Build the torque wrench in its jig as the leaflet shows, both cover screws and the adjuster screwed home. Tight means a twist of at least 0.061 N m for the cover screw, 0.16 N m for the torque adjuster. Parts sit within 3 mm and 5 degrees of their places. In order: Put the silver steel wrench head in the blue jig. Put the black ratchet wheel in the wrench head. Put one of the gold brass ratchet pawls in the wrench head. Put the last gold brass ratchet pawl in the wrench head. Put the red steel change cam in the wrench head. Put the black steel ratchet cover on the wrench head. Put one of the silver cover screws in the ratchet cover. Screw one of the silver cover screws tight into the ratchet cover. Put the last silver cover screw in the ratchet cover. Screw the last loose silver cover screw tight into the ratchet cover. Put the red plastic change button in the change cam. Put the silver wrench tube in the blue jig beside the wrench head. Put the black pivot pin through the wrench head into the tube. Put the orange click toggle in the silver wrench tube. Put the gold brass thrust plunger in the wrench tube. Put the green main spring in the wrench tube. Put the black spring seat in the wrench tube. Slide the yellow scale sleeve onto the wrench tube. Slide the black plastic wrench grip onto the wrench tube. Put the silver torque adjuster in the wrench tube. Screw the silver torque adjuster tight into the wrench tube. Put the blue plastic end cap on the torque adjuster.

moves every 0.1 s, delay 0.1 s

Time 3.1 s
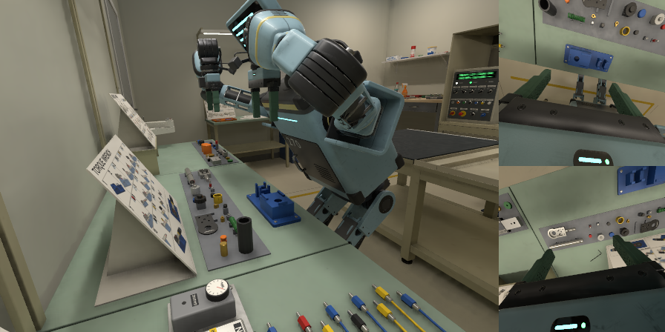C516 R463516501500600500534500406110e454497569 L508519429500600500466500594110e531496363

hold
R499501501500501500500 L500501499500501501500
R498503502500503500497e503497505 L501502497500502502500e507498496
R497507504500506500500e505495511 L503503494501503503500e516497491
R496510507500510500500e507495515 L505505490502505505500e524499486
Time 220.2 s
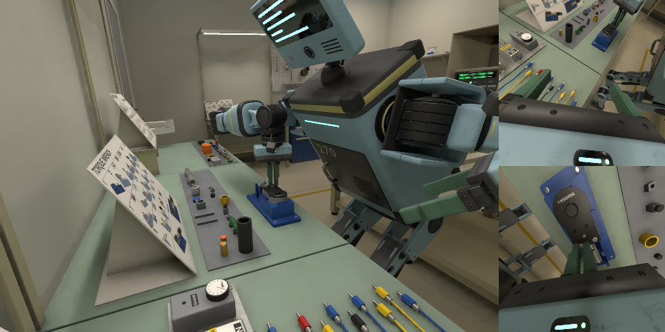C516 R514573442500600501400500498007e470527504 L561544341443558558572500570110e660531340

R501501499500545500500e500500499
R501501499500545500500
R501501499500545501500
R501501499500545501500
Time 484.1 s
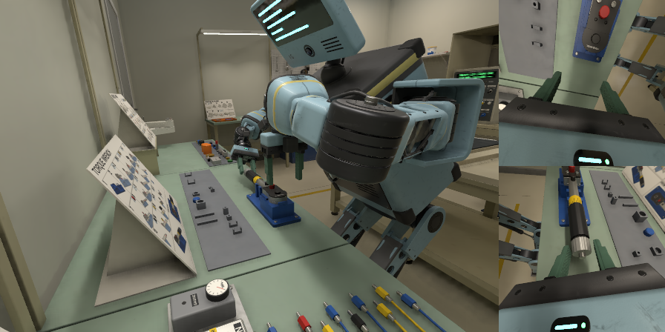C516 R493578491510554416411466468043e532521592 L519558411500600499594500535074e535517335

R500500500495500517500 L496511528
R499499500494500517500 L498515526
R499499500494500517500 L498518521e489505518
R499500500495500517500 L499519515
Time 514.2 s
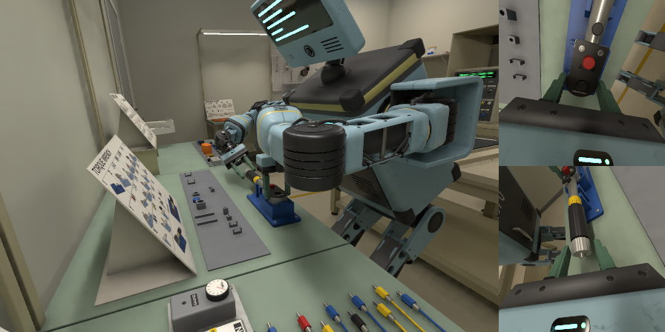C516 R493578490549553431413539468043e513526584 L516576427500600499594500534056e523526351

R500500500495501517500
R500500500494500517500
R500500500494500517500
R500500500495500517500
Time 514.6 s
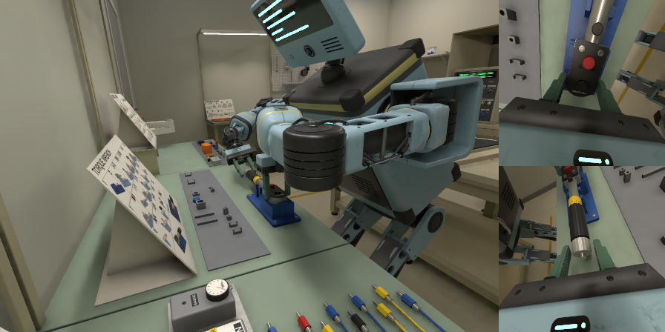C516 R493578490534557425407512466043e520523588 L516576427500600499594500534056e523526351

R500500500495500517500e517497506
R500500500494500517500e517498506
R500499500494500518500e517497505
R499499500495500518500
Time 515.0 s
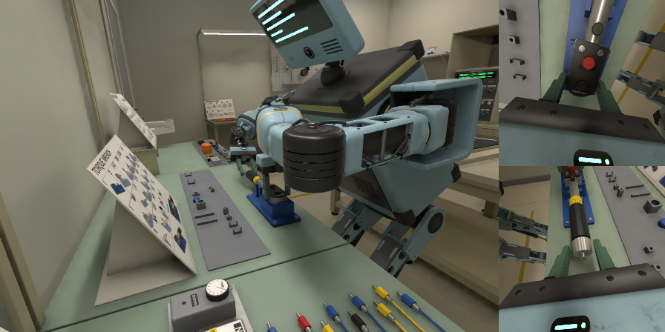C516 R493578490519556420407484466043e527521590 L516576427500600499594501534056e523526351

R500501500495500517500
R500501500494500516500
R499500500494500517500
R499500500495500518500
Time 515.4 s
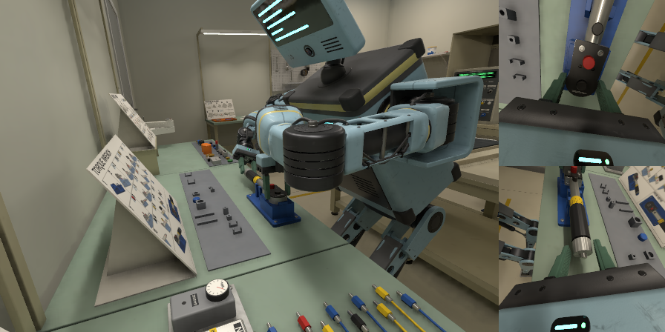C516 R493578490505552414415457469043e534519592 L516576427500600499594500534056e523526351

R500499500495500517500
R500499500494500517500
R499500500495500515500
R499500500496500512500
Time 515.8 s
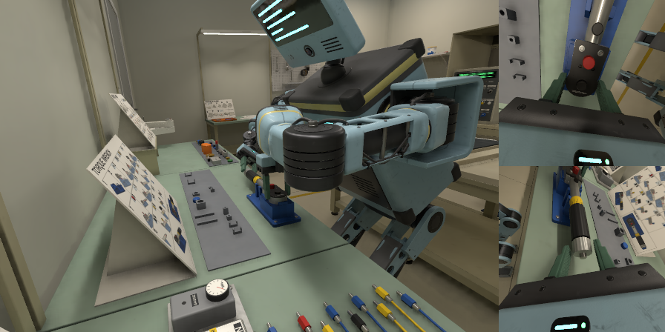C516 R493578490492543410429434475043e540520593 L516576427500600499594500534056e523526351

R500500500498500508500
hold
hold
R500500500500500500495
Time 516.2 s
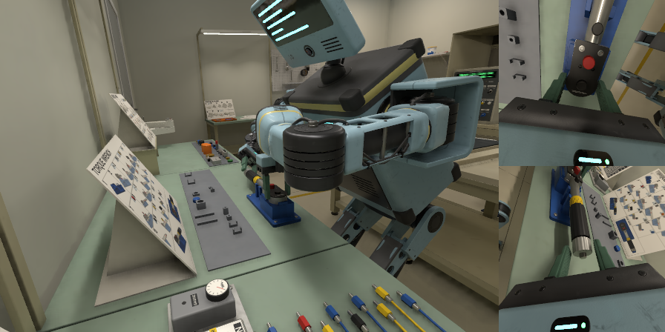C516 R493578490488539409436427477043e543522594 L516576427500600499594500534056e523526351

hold
hold
R500500500500500500462
hold
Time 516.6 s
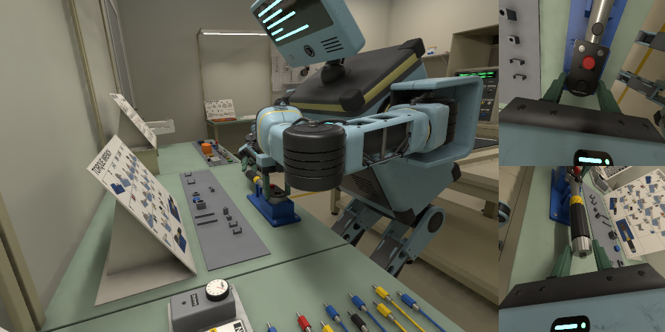C516 R493578490488539409436427477034e543522594 L516576427500600499594500534056e523526351

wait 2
R500500500500500499500
R500500500501500496500
R501500500502500492500
R501500500504500488500
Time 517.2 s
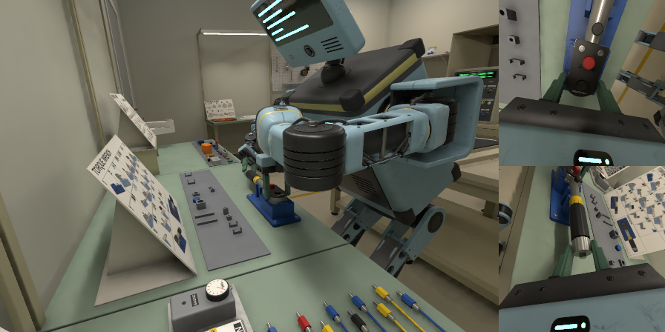C516 R493578490490541409433430476033e542522594 L516576427500600499594500534056e523526351

R501500500505499484500
R501500500505499483500
R501500500505500483500
R501500500506500482500
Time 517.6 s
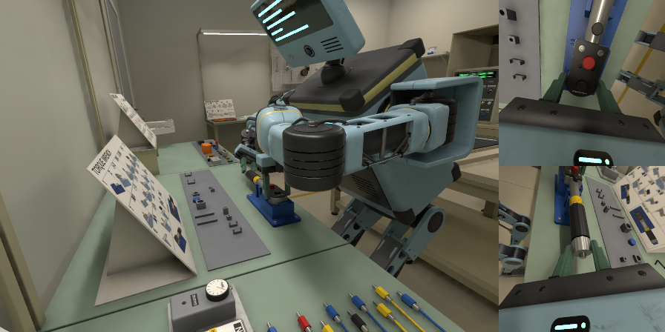C516 R493578490501549413419449471033e537518593 L516576427500600499594500534056e523525351

R501500500506500482500
R501500499505500483500
R500500499505500483500
R501500499506500482500
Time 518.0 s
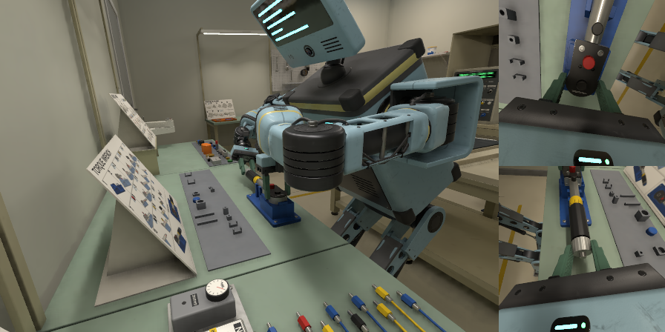C516 R493578490515556418409476467033e531518591 L516576427500600499594500534056e523525351

R501500499506500483500
R501500499505500483500
R501500499505500483500
R501500499505500483500
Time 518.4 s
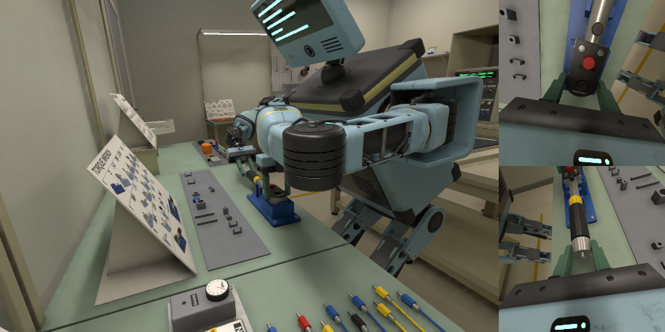C516 R494578490530557424406504466033e524521589 L516576427500600499594500534056e523525351

R501500499506500482500
R501500499506500482500
R501500499505501483500
R500500499505501483500
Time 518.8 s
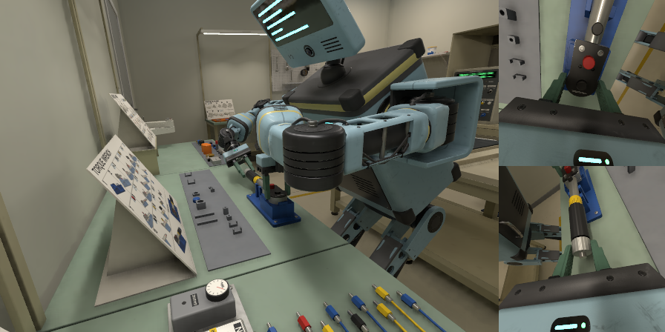C516 R494578490545554429411532467033e517524586 L516576427500600499594500534056e523525351

R500500499506500483500
R500500499506500483500
R500500499506501483500
R500500499506501483500
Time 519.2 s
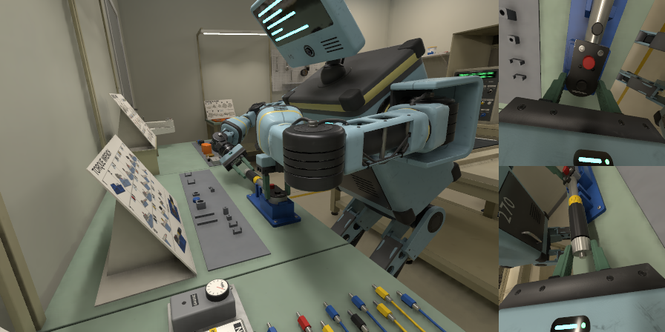C516 R494578490559547435423557471033e510528582 L516576427500600499594500534056e523526351

R500500499505501483500
R500500499504501486500e490502494
R500500499503501491500
R500500499502501496500
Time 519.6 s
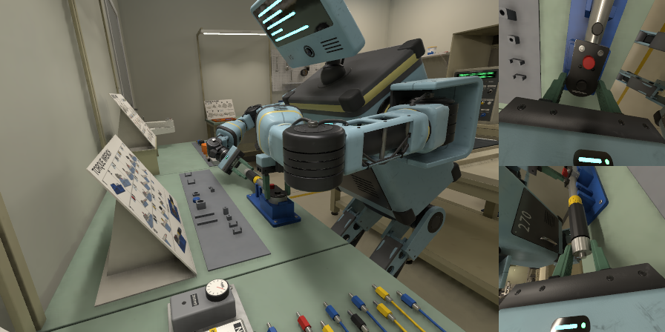C516 R494578490569538438438575476033e505530579 L516576427500600499594500534056e523526351

hold
hold
R500501499500501500514
R500501499500501500509
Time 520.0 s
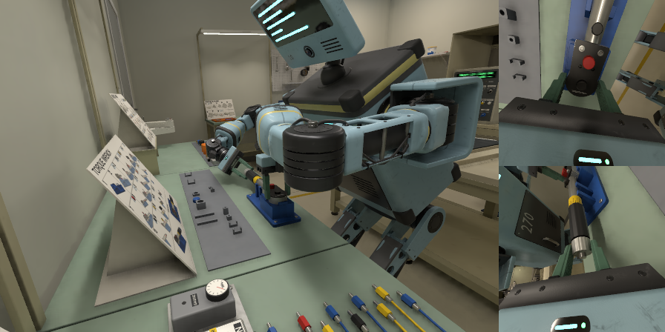C516 R494578490570537438440576477034e504530578 L516576427500600499594500534056e523526351

hold
hold
R500500500500500502500
R500500500499500506500
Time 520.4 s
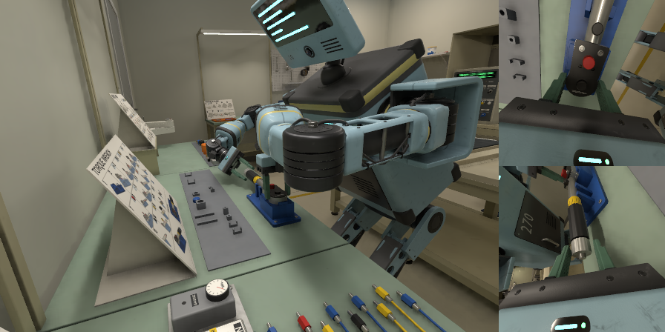C516 R494578490569537438439576478042e504530578 L516576427500600499594500534056e523526351

R500500500497500510500
R499500500495500514500
R499500500494500517500
R500500501494500518500
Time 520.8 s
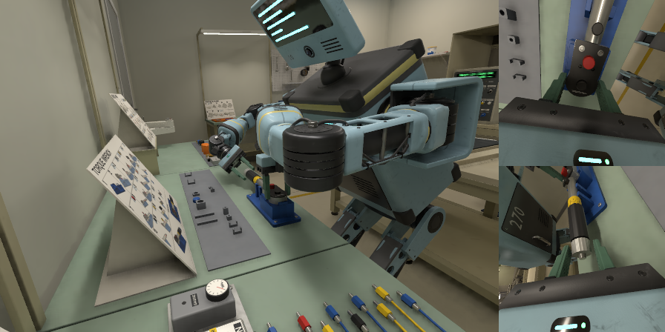C516 R494578490562544436427563473042e507529580 L516576427500600499594500534056e523526351

R500500501495500517500
R499500500495500517500
R499500500494500517500
R500500500494500517500
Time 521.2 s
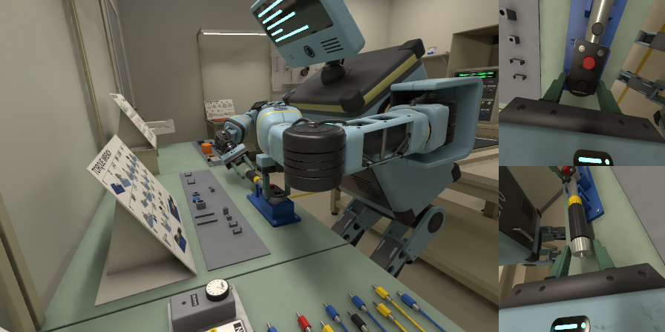C516 R494578490549553431414539468042e513526584 L516576427500600499594500534056e523526351

R500500500494500518500
R499500500495500517500
R499500500495501517500
R499501500494501517500
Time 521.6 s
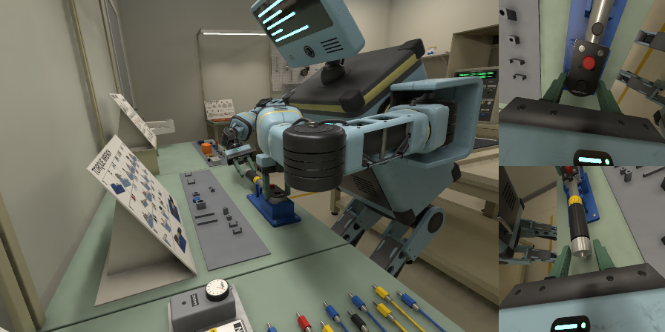C516 R493578490535557426407512466042e520523587 L516576427500600499594500534056e523526351

R500501500494500517500
R499500500495500517500
R499499500495500517500
R500499500494500517500e517498505
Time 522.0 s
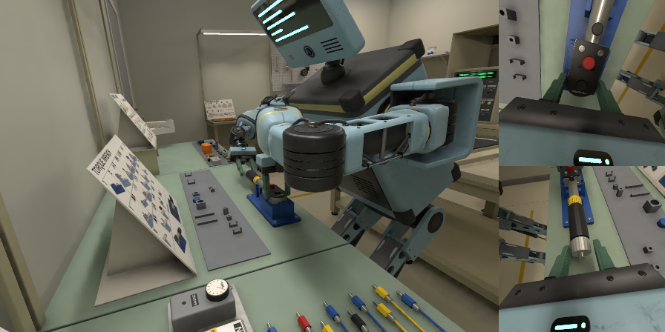C516 R493579490519557420407484466042e527520590 L516576427500600499594500534056e523526351

R500499500494500518500
R500499500495500518500
R500500500495500517500
R499500500494500517500
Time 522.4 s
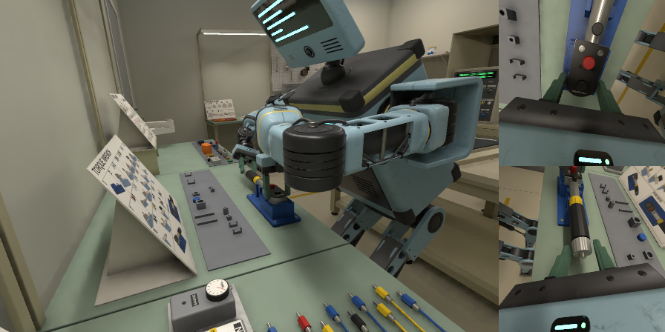C516 R493578490504552415415457469042e534519592 L516576427500600499594500534056e523526351

R500500500494500517500
R500500500495500517500
R500500500495500515500
R500500500496500512500
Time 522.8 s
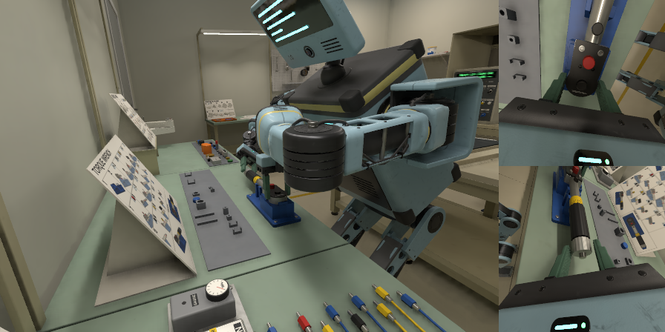C516 R493578490492543410429434474042e539519593 L516576427500600499594500534056e523526351

R500500499498500508500
hold
R501500500
hold
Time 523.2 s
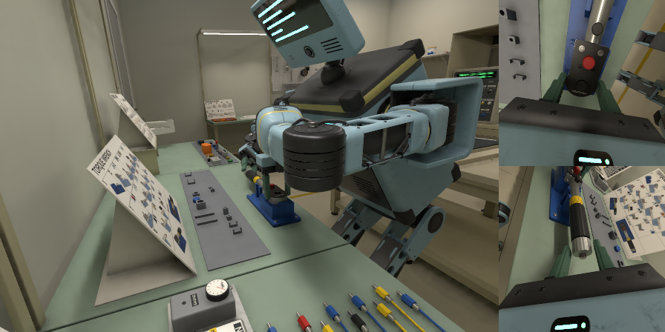C516 R493578490488539409436427477042e542521594 L516576427500600499594500534056e523526351

R500500500500500500496
hold
hold
hold
R500499500500500500462
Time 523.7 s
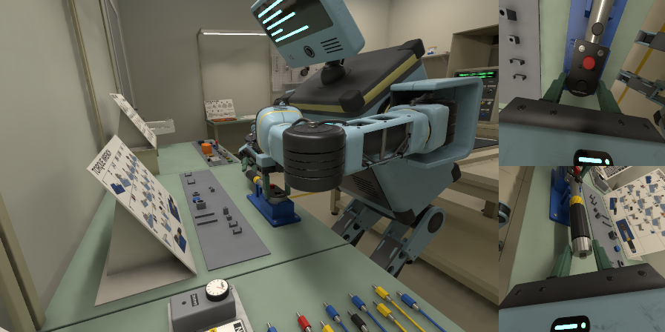C516 R493578490488539409436427477038e542521594 L516576427500600499594500534056e523526351

hold
hold
hold
R500500500500499498500
R500500500501499494500
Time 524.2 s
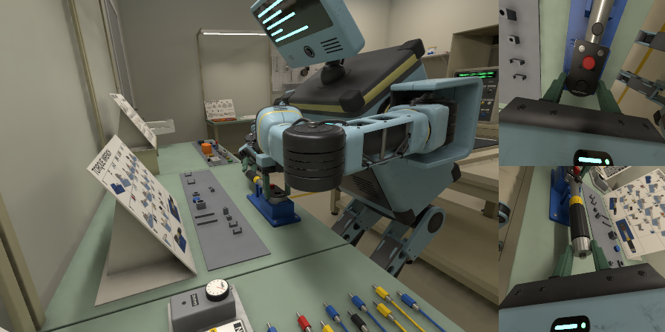C516 R493578490488539409436427477033e542521594 L516576427500600499594500534056e523526351

R501500500503500490500
R501500501505500486500
R501500501505500483500
R501501501505500483500
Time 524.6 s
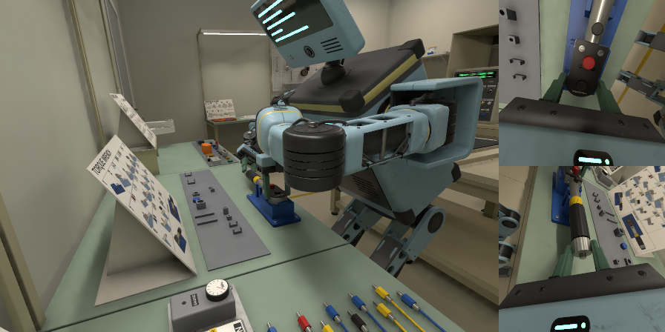C516 R493578490494545411426438473033e539519593 L516576427500600499594500534056e523526351

R500501500506500483500
R500500500506500482500
R500500500506500482500
R501500501505500483500
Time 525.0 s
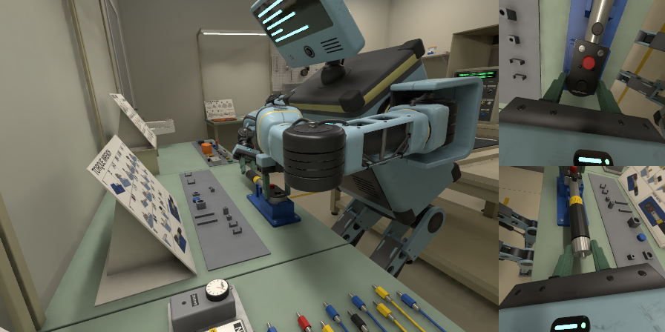C516 R493578490508553416413463468033e533518592 L516576427500600499594500534056e523526351

R501500501505500483500
R501500500506500483500
R500499500506500483500
R500500500505500483500
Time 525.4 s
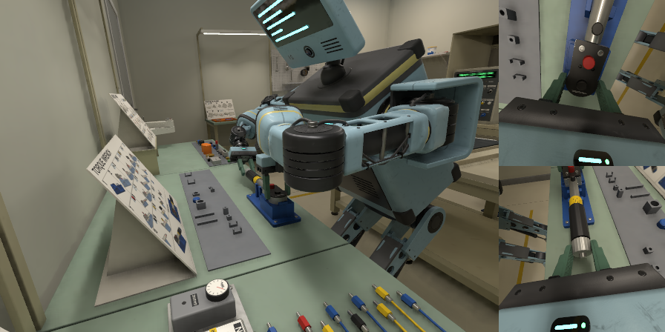C516 R494579490522557421407490466033e526520590 L516576427500600499594500534056e523526351

R500500500505500483500
R500500500506501482500
R500500500506501482500
R500500500505500483500
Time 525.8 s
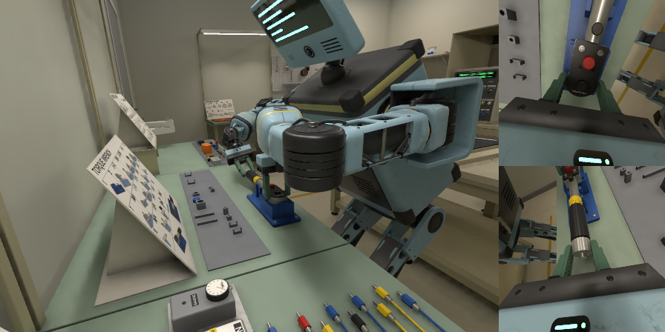C516 R494578490538556427408518466033e519523587 L516576427500600499594500534056e523526351

R500500500505500483500
R500500500506501483500
R500500500506501483500
R500500500506501483500
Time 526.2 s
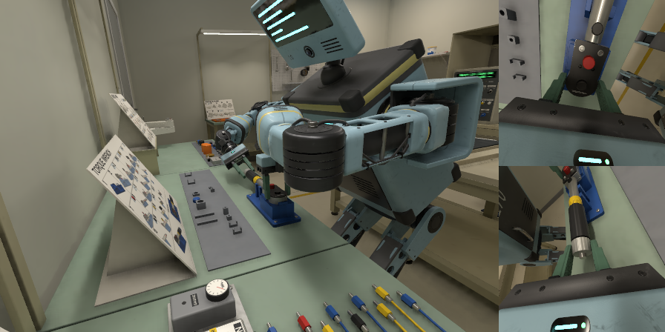C516 R494578490553551432416545469033e513527584 L516576427500600499594500534056e523526351

R500500499506501483500e486504492
R500500499506501483500
R500500499505501485500
R500501500504501489500
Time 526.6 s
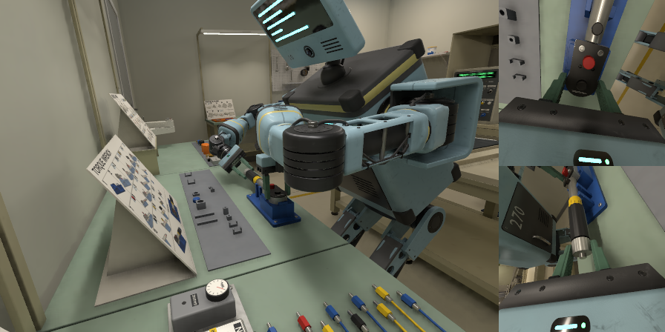C516 R494578490565542437431568474033e506530580 L516576427500600499594500534056e523526351

R500500500503501493500
hold
hold
R499501500501501501515
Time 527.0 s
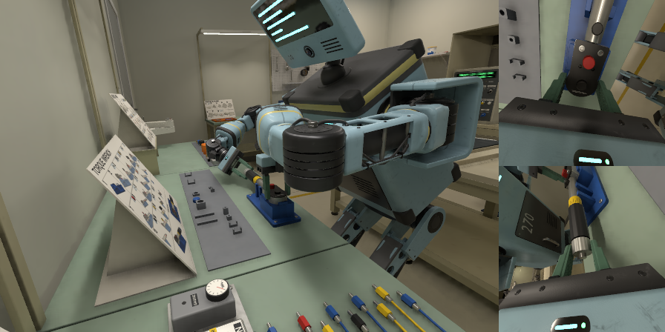C516 R494578490570536438440577477033e504531578 L516576427500600499594500534056e523526351

R499501500501500500509
R500500500500500500500
hold
hold
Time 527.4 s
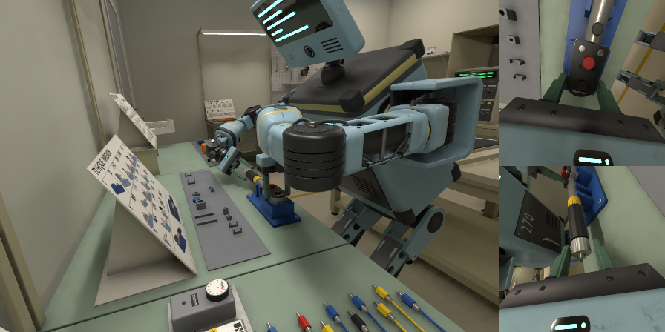C516 R494578490570537438440577478042e504531578 L516576427500600499594500534056e523526351

R500500499499500504500
R500500499498500508500
R500500500496500512500
R499500500495500516504
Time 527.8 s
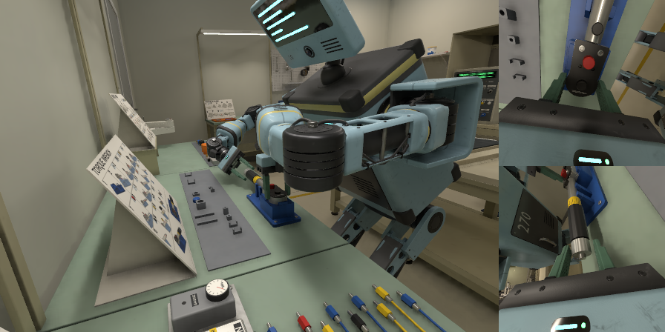C516 R494578490567540437435573476042e505530579 L516576427500600499594500534056e523526351

R500500500495500517500
R500501500494500517497
R500501500494500517500
R500500500494500518500
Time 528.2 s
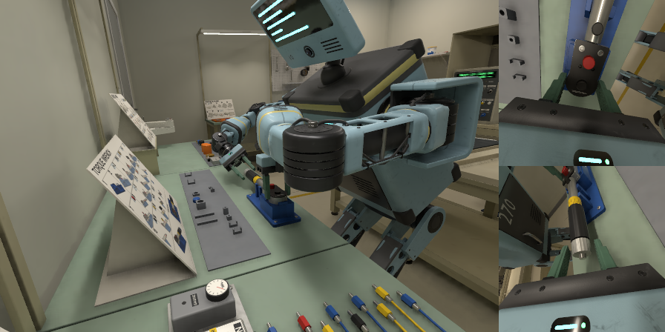C516 R494579490556549433420552471043e511528583 L516576427500600499594500534056e523526351

R499500500495500518500
R499500500495500517500
R500500500494500517500
R500500500494501517500
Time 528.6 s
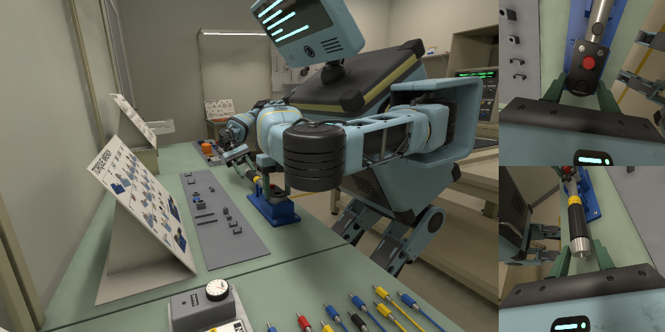C516 R494579490542556428409526467043e517524586 L516576427500600499594500534056e523526351

R500500500495501517500
R500499500495500517500
R500499500494500517500
R499500500494500517500
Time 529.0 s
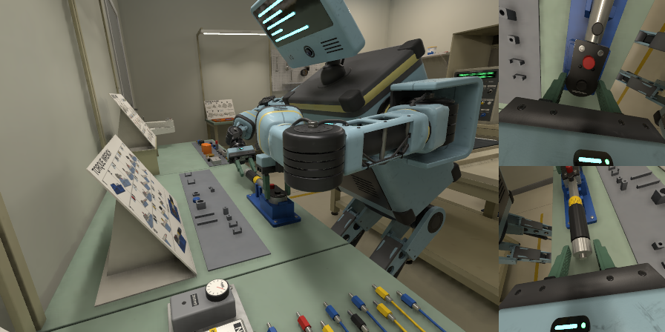C516 R494578490527558423406498466043e524520589 L516576427500600499594500534056e523526351

R499500500495500517500e515498504
R500500500495500517500
R500500499494500517500
R499500500494500517500
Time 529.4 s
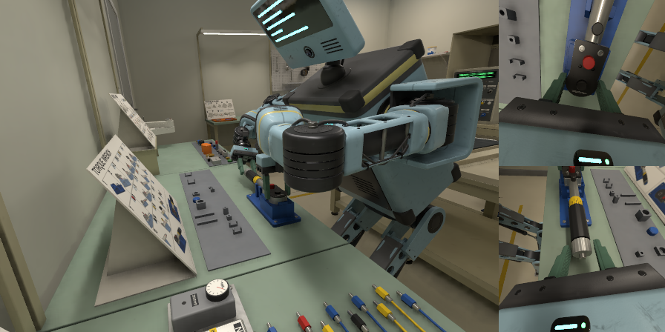C516 R493578490512555417410470467043e531519591 L516576427500600499594500534056e523526351

R499499500495500518500
R499500500495500518500
R500500500494500517500
R499500500494500516500
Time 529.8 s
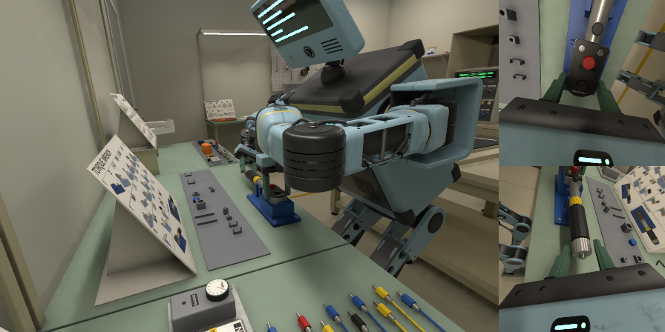C516 R493578490498548412422444471043e537518593 L516576427500600499594500534056e523526351

R500500500496500514500
R501500500497500510500
R500500500498500505500
hold
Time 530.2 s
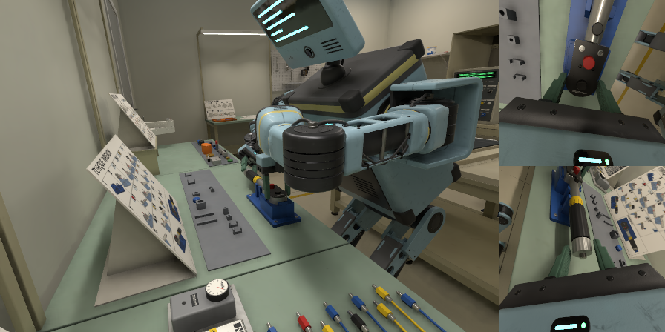C516 R493578490489540409435428477043e541521594 L516576427500600499594500534056e523526351

R500500500
R500500499500500500495
hold
hold
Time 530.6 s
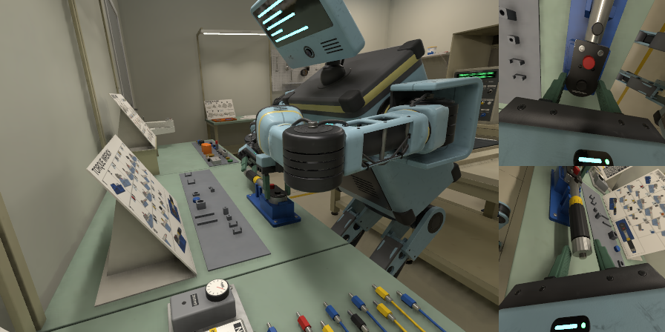C516 R493578490488539409436427477038e542521593 L516576427500600499594500534056e523526351

hold
R501499500500500500462
hold
R500500500
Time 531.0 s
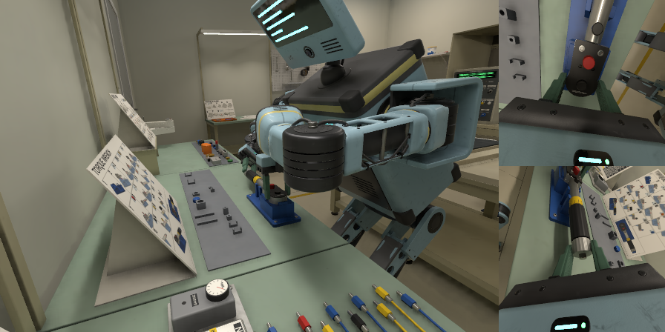C516 R493578490488539409436427477033e542521594 L516576427500600499594500534056e523526351

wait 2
R500500500502500496500
R501499500503500492500
R501500500504500488500
R501500500505499484500
